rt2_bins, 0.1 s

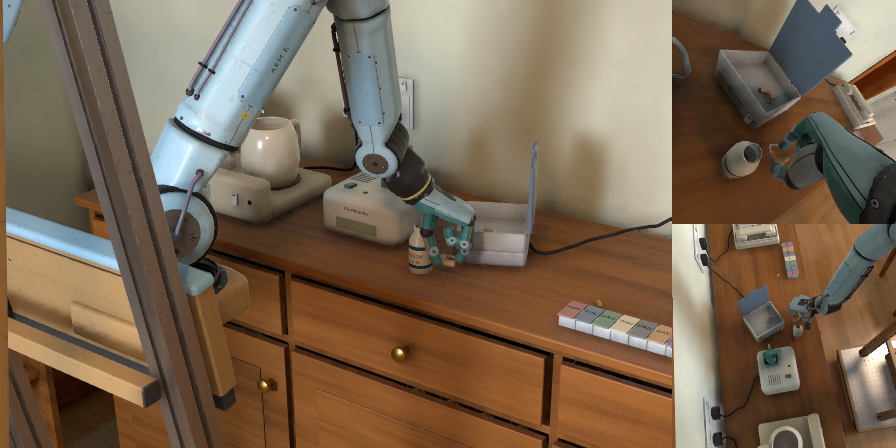R 679 -232 894, 0 0 -100, 74 -67 0, 12, tips 15 28 124, 15 65 125, 7 44 69, -10 40 61, -21 40 56. Camera -697 -1053 1641, 73 56 -39, 60 -80 -3

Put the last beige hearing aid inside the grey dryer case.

0 128 128 136 128 128 128 255 128 128 128 128 128 128 128 128 127 128 128 128 128 128 128
